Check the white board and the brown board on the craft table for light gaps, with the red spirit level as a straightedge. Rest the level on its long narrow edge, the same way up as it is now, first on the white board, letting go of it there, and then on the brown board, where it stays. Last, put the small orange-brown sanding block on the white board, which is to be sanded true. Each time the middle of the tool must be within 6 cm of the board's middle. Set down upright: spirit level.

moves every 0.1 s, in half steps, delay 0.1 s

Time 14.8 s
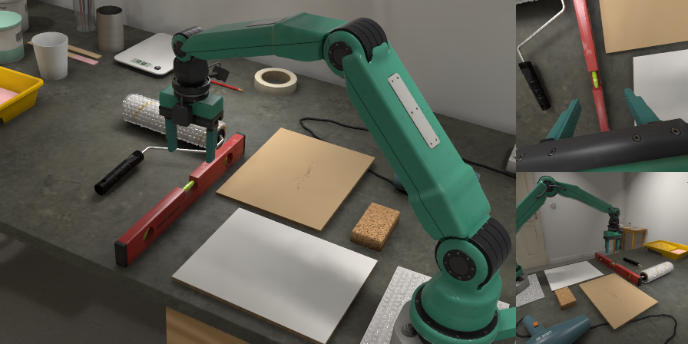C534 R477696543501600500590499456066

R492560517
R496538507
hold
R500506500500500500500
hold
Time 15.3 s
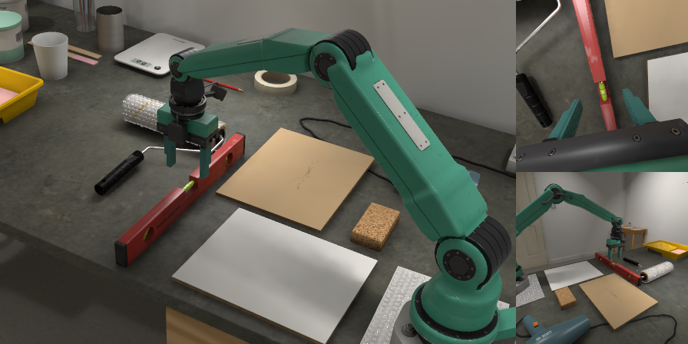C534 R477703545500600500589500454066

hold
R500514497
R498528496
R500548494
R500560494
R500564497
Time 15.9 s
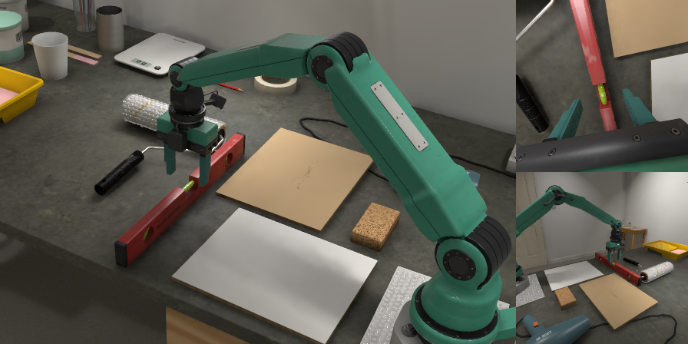C534 R477710544500600500589500454066

R500558500
R500544500
R500532500
R500518500
R500508500
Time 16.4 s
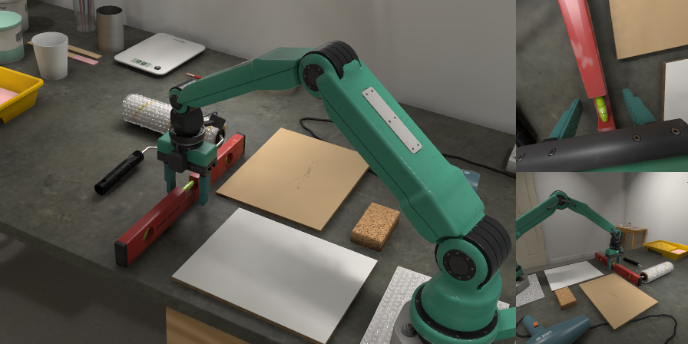C534 R476719544500600500589500454066

hold
R500500500500502500460
R500500500500502500460
R500500500500500500460
R500500500500500500460
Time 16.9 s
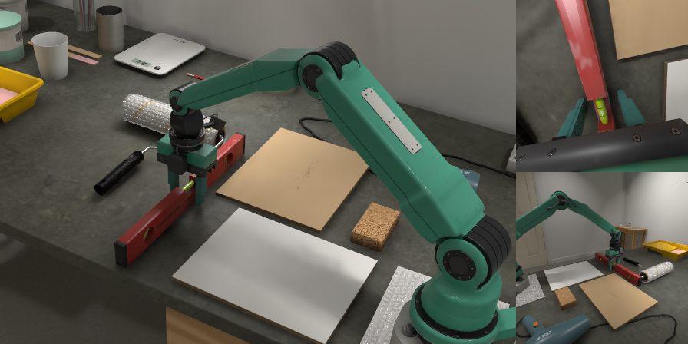C534 R476719544500600500589500454026

R500500500500500500472
hold
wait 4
R501476499
R504452496500502500500
R520430478500512500500
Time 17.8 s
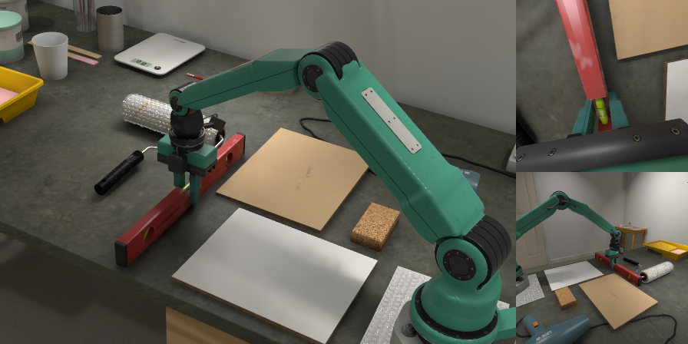C534 R477718544500600500589500453022

R541424453500524500500
R562440429500536500500
R573462418500542500500
R578484412500544500500
R580494410499544499500
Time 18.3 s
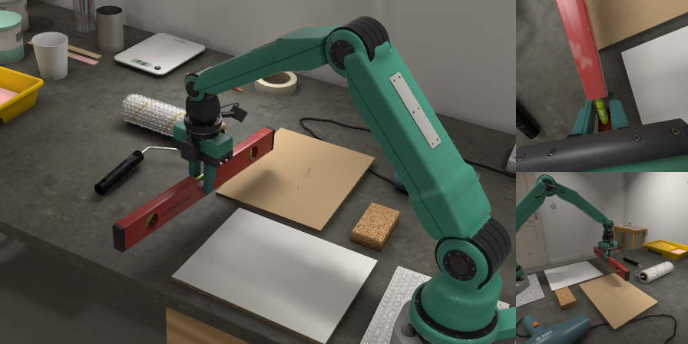C534 R490706529500600500573501432022

R580496410499544499500
R581498412499544499500
R580498410500544500500
R580498410500544500500
R580502410499544499500
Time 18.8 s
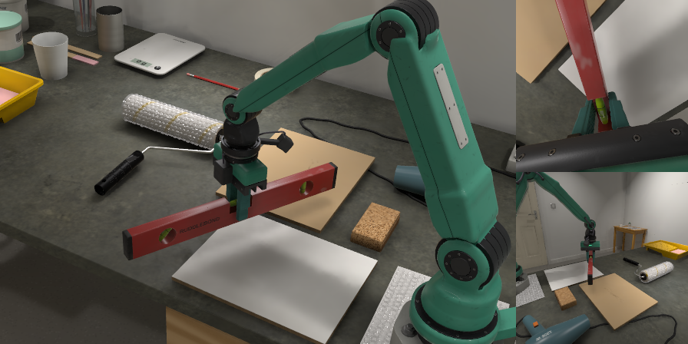C534 R507706510499600500545501411022

R579510415499544499500
R569524425499538499500
R557536438499532499500
R537540460499520499500
R519538479
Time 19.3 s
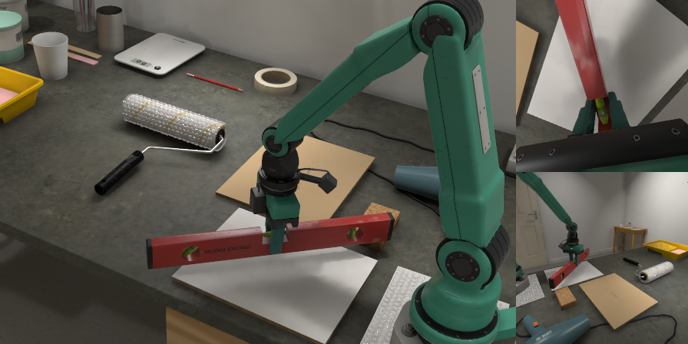C534 R521711495500600500520500402022

R507524493
R503510497500500500500
hold
hold
hold
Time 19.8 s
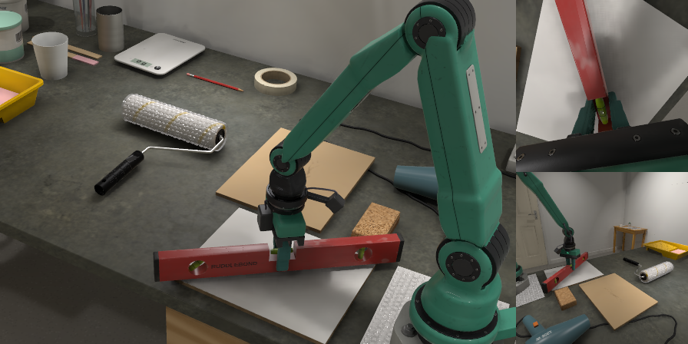C534 R522715493500600500518500402022

R500500500
R500504500
R500508500
R500510500
R499510501
R500510500
R500508500
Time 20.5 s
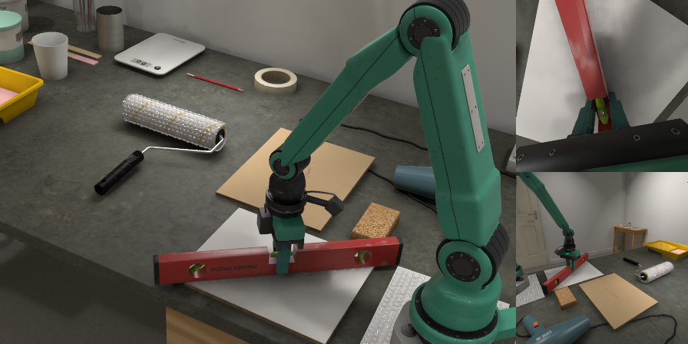C534 R522717493500600500518500402022

R500498500
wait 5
R500500500500500500540
R500500500500500500540
R500500500500500500540
R500500500500500500540
R500500500500500500523
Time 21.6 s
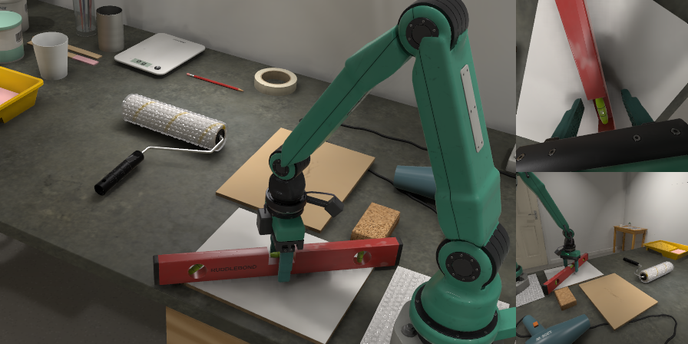C534 R522717493500600500518500402072

hold
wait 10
R500500500500500500460
R500500500500500500460
R500500500500500500460
R500500500500500500460
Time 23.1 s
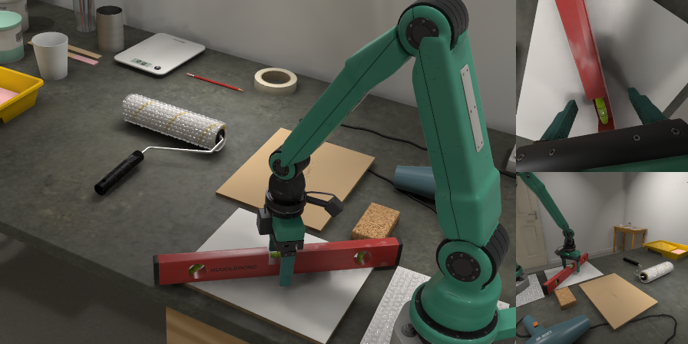C534 R522717493500600500518500402062

R500500500500500500460
R500500500500500500460
R500500500500500500468
hold
hold
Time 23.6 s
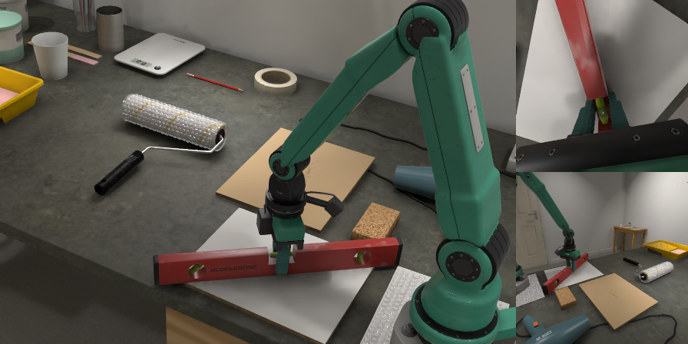C534 R522717493500600500518500402022

hold
R500480500
R502460504
R504440531500498500500
R508432559500496500500
R512444590500492500500
R516464607500492500500
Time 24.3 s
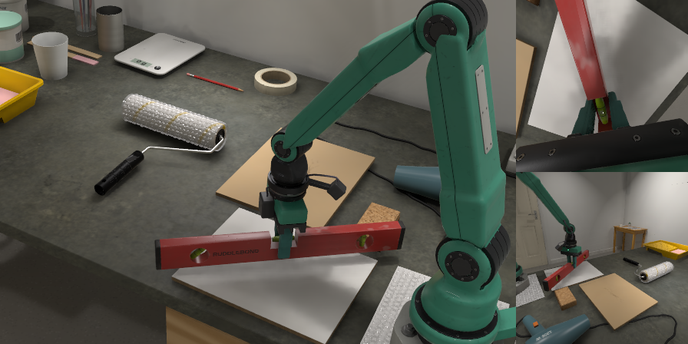C534 R523706502500600500520500402022

R519484618500490500500
R521492622501490501500
R519496624501490501500
R519498624501490501500
R519500624500490500500
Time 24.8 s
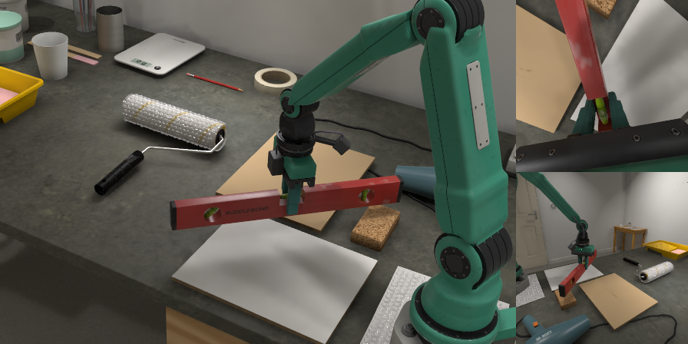C534 R528704528500600500528500404022

R519500624500492500500
R519500624500492500500
R519500624501490501500
R518506622501490501500
R518514617501490501500
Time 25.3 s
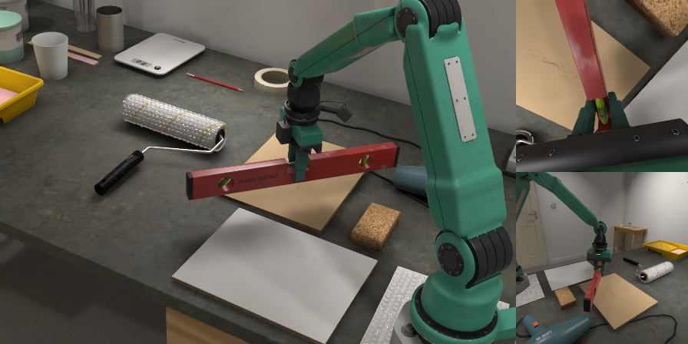C534 R532704553500600500535500406022

R515528598501492501500
R512536576
R508540548500496500500
R504536525
R500522508
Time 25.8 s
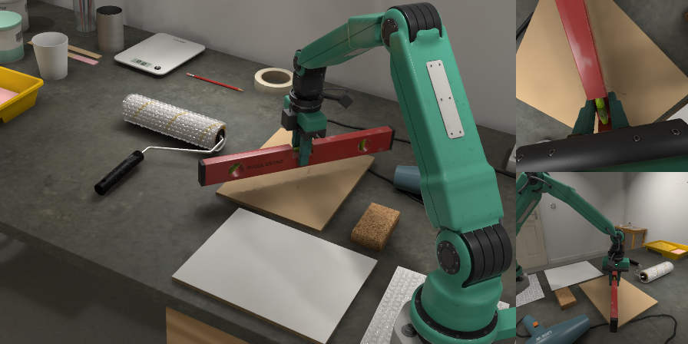C534 R535712571500600500539500408022

R499510501
hold
hold
hold
hold
R500500500
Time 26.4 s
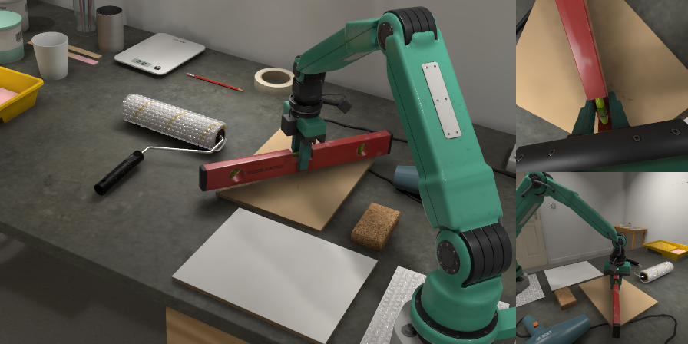C534 R534714571500600500539500408022

R500504500
R500508500
R500510500
R500508500
R500508500
R500498500
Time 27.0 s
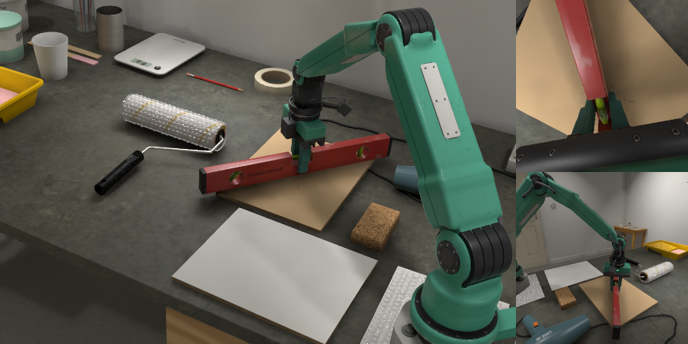C534 R534716571500600500539500408022

hold
hold
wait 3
R500496500500500500540
R500498500500500500540
R500500500500500500540
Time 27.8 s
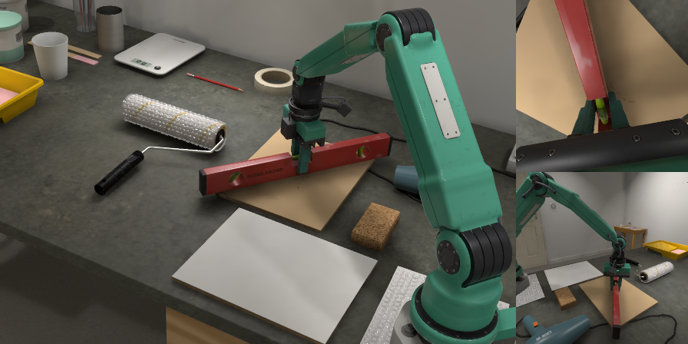C534 R534715571500600500539500408038

R500502500500500500532
hold
hold
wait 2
R500478500
R501452499
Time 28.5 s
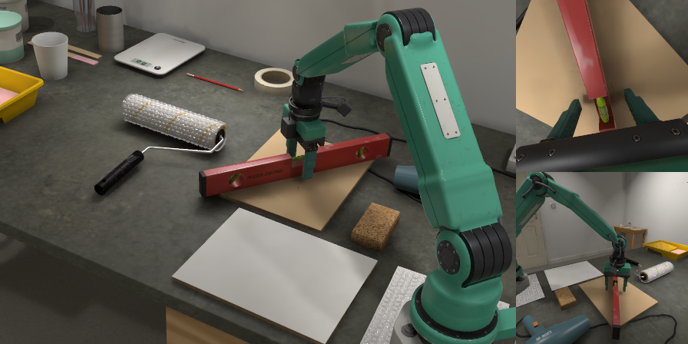C534 R534714571500600500539500408070

R508418491500496500500
R517402478500490500500
R540414450500478500500
R562440424500466500504
R578468406500458500500
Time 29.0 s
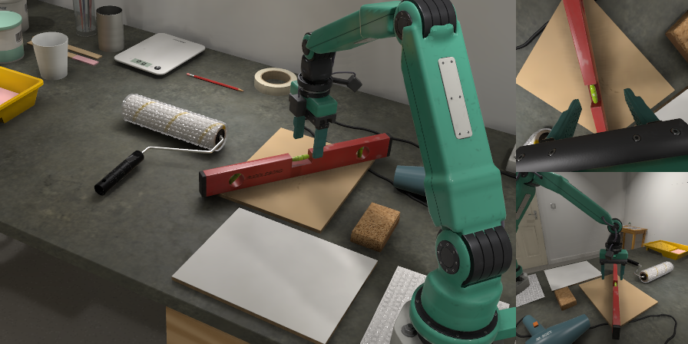C534 R542697562500600501553501415070

R584486400500456500511
R585496399499454499500
R585500399499454499509
R585508399499454499500
R582516402499456499510
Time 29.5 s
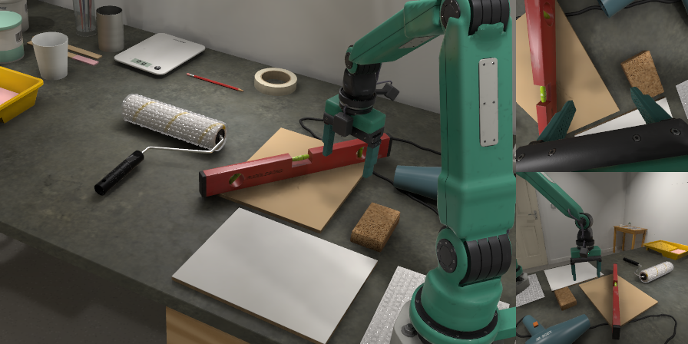C534 R559696542500600501577501436090

R570532415499462499500
R554544433499470499504
R535550456499482499500
R519544477500490500500
R508528491
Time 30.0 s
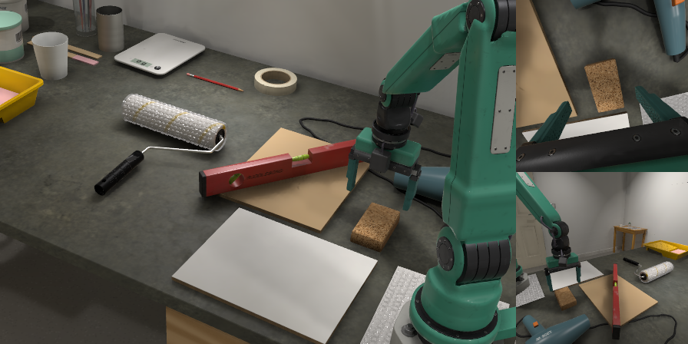C534 R571705528500600500588500453104

R501512499
hold
hold
hold
R501518499
R503536497
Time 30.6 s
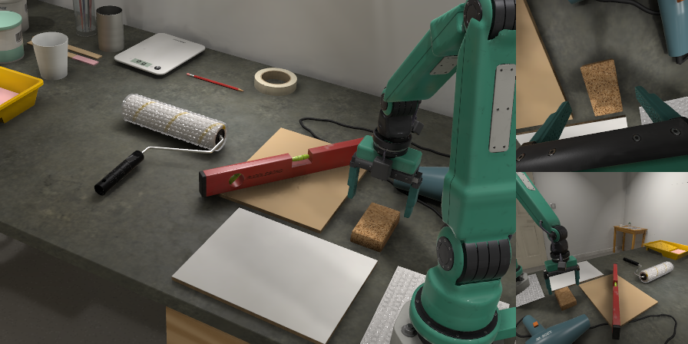C534 R571708528500600500589500453104

R503554497
R501558499
R501552499500502500500
R501538499
R500522500
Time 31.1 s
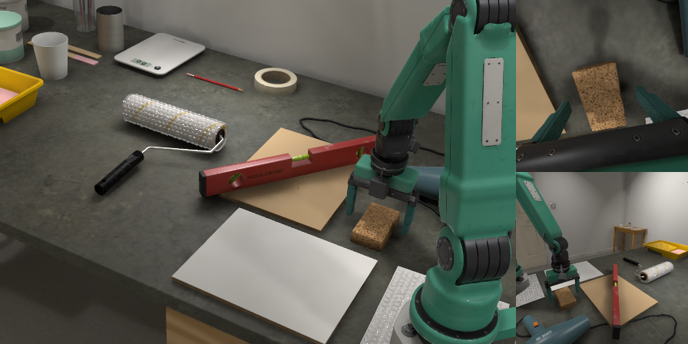C534 R571718527500600500588500453104

hold
hold
R500500500500500500460
R500500500500500500460
R500500500500500500460
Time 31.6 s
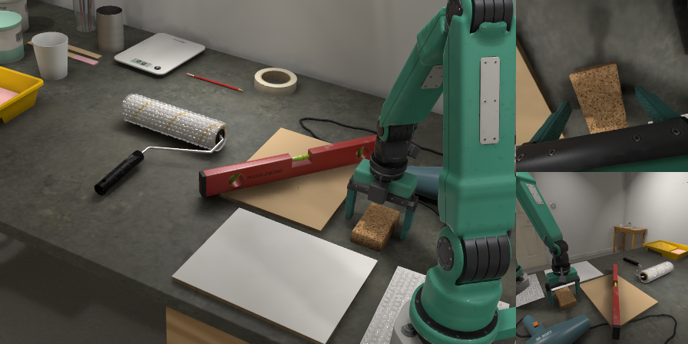C534 R571719528500600500588500453086

R500500500500500500460
R500500500500500500460
R500500500500500500490
R500500500500500500490
R500500500500500500490
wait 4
R500478500
R496458499
R470442491
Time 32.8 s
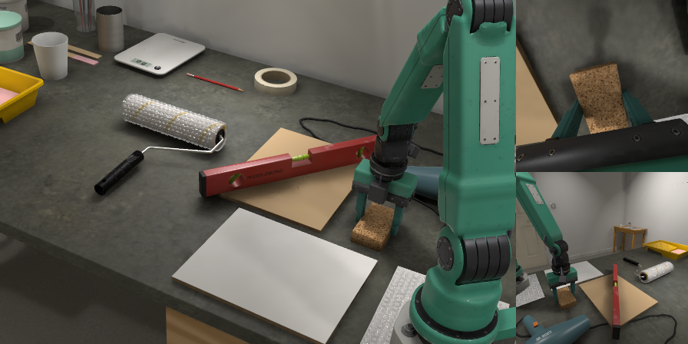C534 R571717527500600500588500453061

R438442481
R408458470
R391476462
R386492452
R387498442
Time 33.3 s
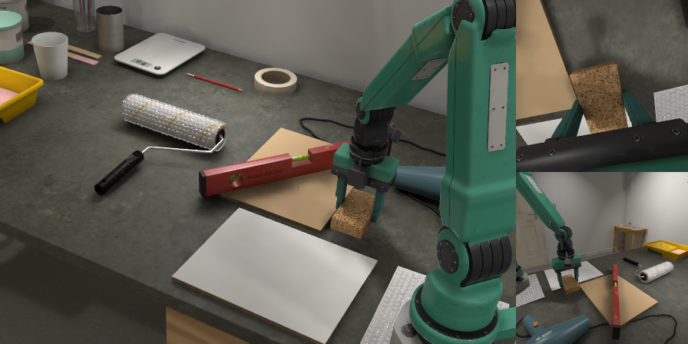C534 R554708522500600500588500453061

R394502432
R399502424
R406504416
R413508414500502500500
R426518421
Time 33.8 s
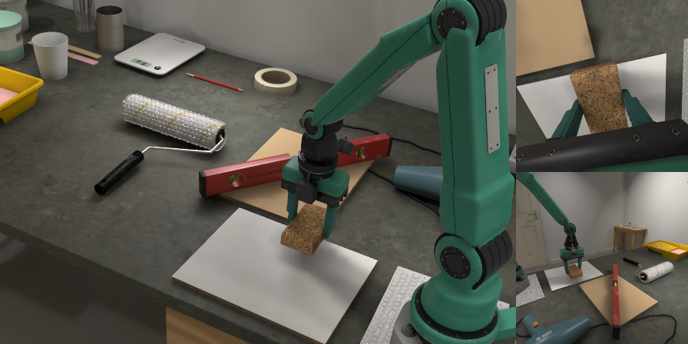C534 R532708506500600500588500453061

R439526436
R461534459
R479534478
R491524492
R497512497
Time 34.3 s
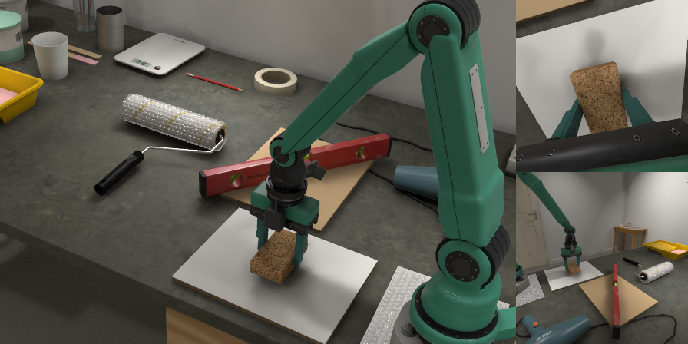C534 R522714495500600500588500452061

hold
hold
hold
R500502500
R500506500
R500510500
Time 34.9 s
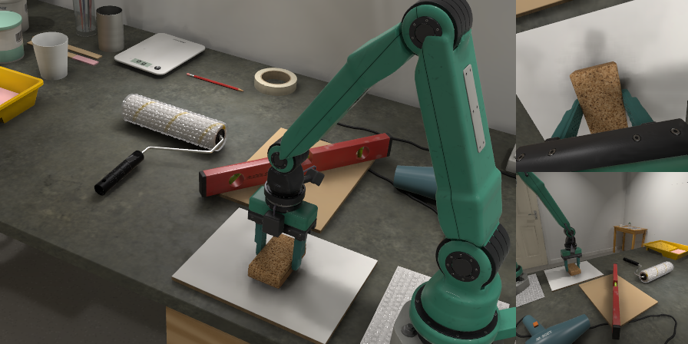C534 R521715495500600500588500452061

R500512500
R500512500
R500512500
R500510500
R500500500
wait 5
R500500500500500500535
hold
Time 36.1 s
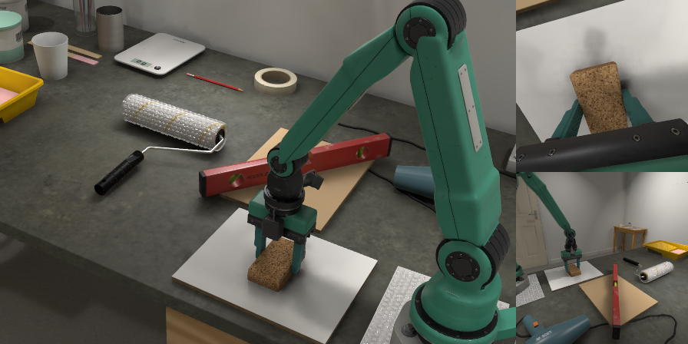C534 R521717495500600500588500452061

hold
hold
hold
hold
R500494500
R500476500
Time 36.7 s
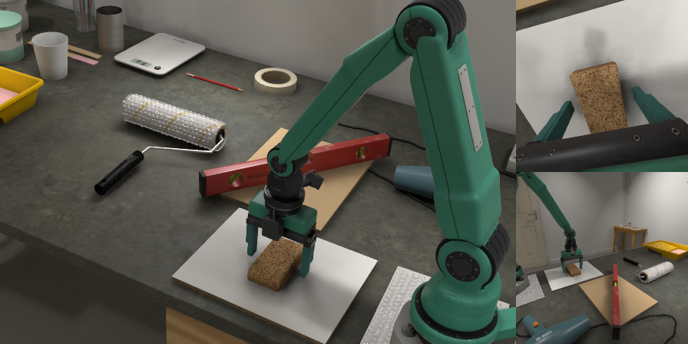C534 R521717495500600500588500452096

R500452500
R500424500
R500408500
R500408500
R500418500
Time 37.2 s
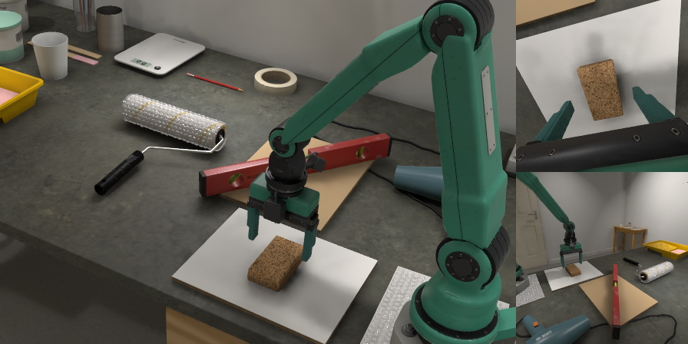C534 R521703495500600500588500452096

R500438500
R500458500
R501478499
hold
hold
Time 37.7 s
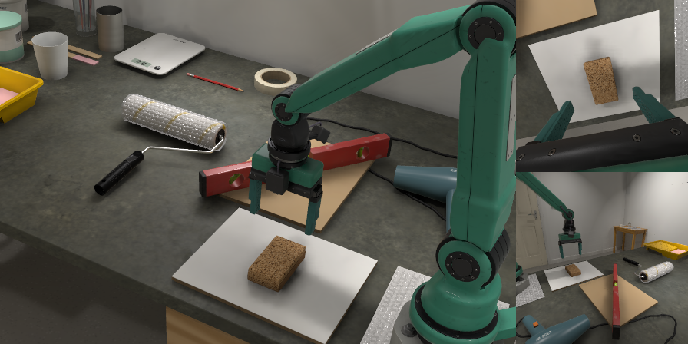C534 R522692495500600500588500452096

hold
hold
hold
hold
hold
